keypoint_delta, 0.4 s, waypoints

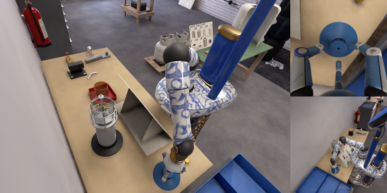R 196 775 274, 0 100 0, 40 0 -91, 67, tips 0 -42 146, 36 21 146, -36 21 146. Base. Camera 839, 7 71 70, 99 -10 0

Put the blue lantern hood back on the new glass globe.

R501506501502500495497500506t500504499i495497499m505497499 B500500500
